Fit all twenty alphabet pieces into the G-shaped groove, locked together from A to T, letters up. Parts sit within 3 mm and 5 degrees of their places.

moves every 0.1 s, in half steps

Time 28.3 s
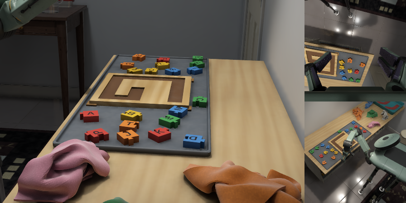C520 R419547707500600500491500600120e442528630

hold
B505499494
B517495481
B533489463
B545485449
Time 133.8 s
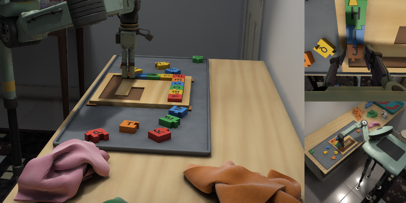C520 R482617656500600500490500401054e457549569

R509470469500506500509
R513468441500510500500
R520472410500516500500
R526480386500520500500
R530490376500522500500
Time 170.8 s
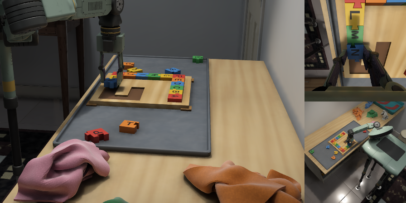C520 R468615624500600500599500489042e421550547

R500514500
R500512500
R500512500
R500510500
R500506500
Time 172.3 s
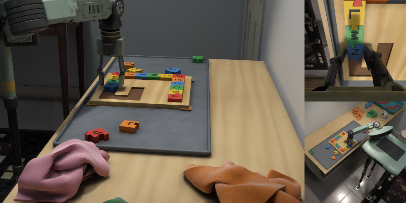C520 R468617624500600500599500489054e422551546

R502474518500510500500
R506470548500526500500
R509472579500546500500e583480543
R516476610500564500500e621500564
R520482633500576500500e644512586
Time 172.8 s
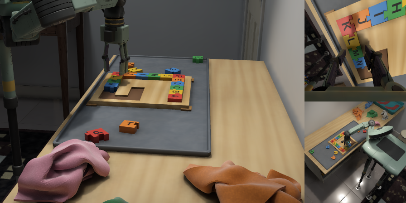C520 R471610643500600500588500453053e437546555

R521492642500582500500e636498607
R518500644500584500500e624500619
R517506642502584499500e603494627
R518510644502584499500e594510630
R517514639502582499500e575506630
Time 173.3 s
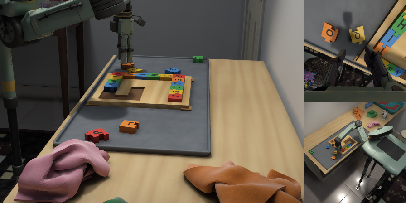C520 R476611680499600499533499406053e469546587

R516518626502576499500e552498620
R513520598502560499500
R510520566502544499500
R507516535503524498500
R503512512503510498500
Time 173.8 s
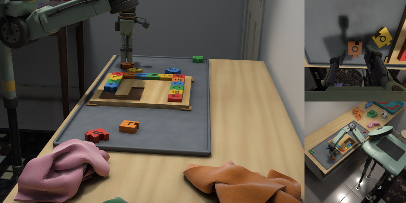C520 R478615700500600500493500400053e477546609

hold
hold
hold
hold
R500508500
R500516500
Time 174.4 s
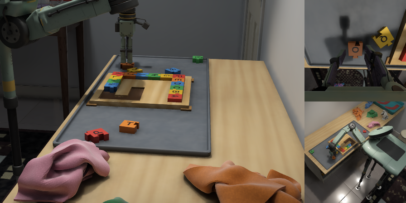C520 R478616699500600500492500400053e477546609

R499520498
R500518500
R500514500
R500510500500500500479
R500506500
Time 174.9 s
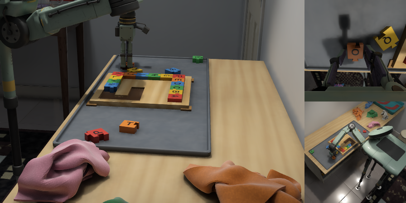C520 R478621699500600500492500400053e478548609

R500504500
hold
hold
hold
hold
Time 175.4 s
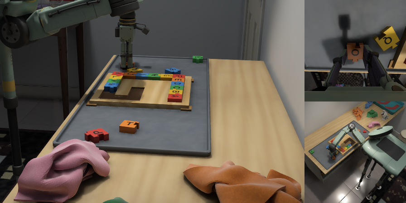C520 R478621699500600500492500400043e478548609

hold
R498498501
R498488501
R500474500
R501456497e495492496
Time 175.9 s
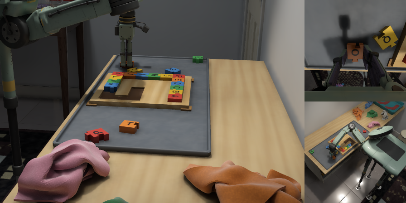C520 R478619699500600500492500400042e478547609

R500446493e500508493
R499452487e500510488
R497466483e496500486
R497482488
hold
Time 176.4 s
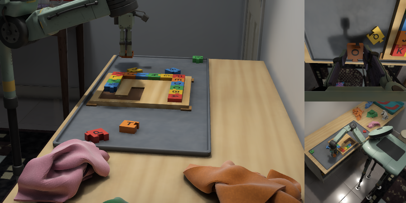C520 R478608697500600501492501400042e477547606

hold
hold
R499500494500496500500
R497500483500490500500
R493500455500478500500
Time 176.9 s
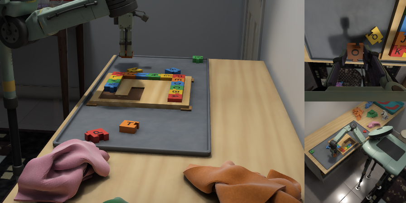C520 R477608695500600500495500400042e477548604

R490500426500462500500
R487500398500446500500
R485500380498436501500
R485500371498432501500e444548382
R486500373498432501500
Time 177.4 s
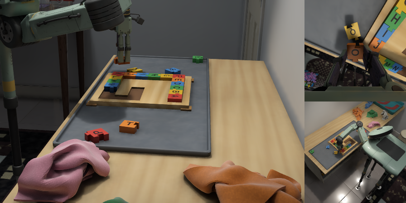C520 R474608669500600501542501409042e466555578

R487502372498430501500
R486504370498430501500e398522394
R484506367498428501500e378510396
R482506368497430499500e369510409
R486512373497432499500e365506425
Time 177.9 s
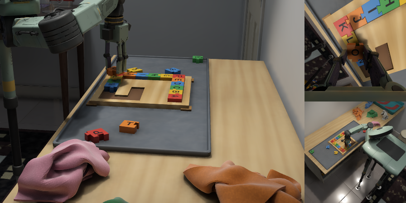C520 R470609635501600501588500452042e438563551

R488516381498438501500e370510441
R490516403498450501500e392504461
R491514431498464501500e421494478
R496510463497480499500e457488491
R498506485
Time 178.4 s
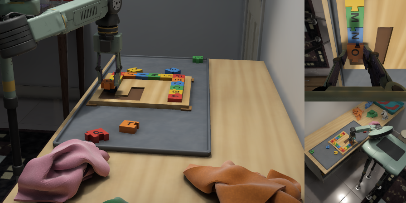C520 R467613613500600500599500489042e413564541

R501504497500498500500
hold
hold
hold
R502500499
R502502499
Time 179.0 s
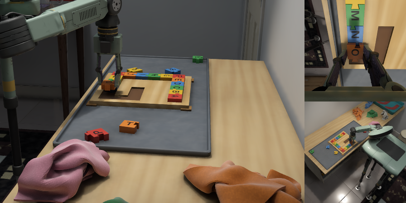C520 R467613613500600500599500490042e413564541

R502506499
R500508500
R499506498
hold
hold
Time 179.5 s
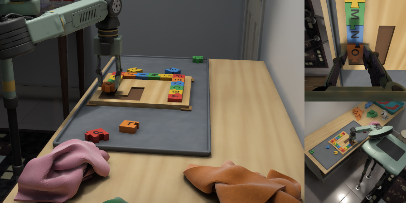C520 R467615613500600501599500490042e413565541

hold
R500506500
R498512501
R498514501
R500512500
R502512499
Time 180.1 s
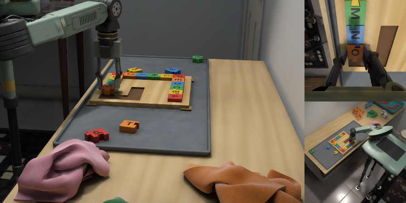C520 R467617613500600500599500490042e413566541

R500512500
R500508500
hold
hold
R501500502500500500514
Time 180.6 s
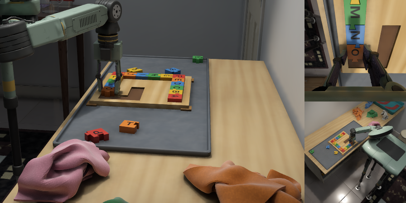C520 R467619613500600500599500490042e413567541

R501500502500500500512
hold
hold
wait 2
R499498498
R499492498
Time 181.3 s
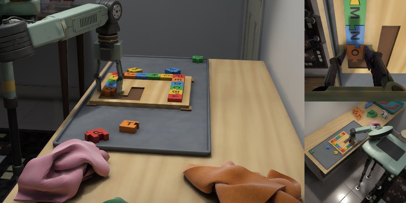C520 R467619613500600500599500490054e413567541

R498484497
R499476491500498500500
R499472472500492500509
R500470442500486500500
R499476414500480500500e419480493
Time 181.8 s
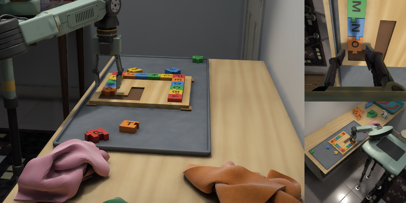C520 R467613607500600501600500495059e407566540

R499482391498474501500e408480495
R500488381498472501500e407476501
R501494375500470500500e418492503
R498496374500470500500e430500505
R496498371497468499500e440490509
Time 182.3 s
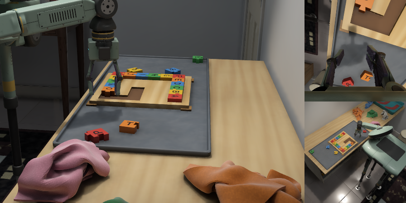C520 R466609576500600501598500520063e384562540

R495502369497468499500e451492509
R497504368497468499500e465506505
R498510374498470501500e483526499
R500518378498472501500e493528497
R500526392497476499500e496524498
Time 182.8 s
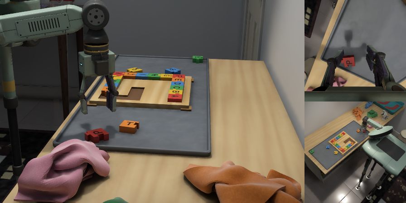C520 R465611542500600501589500546063e377565541

R499526421497482499500e499516498
R499520452497488499500
R502514476
R502508492
hold
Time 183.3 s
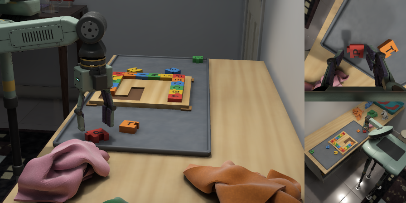C520 R465616530500600501584500554063e376568540

hold
hold
R500508500500498500500
R497516499
R497520499
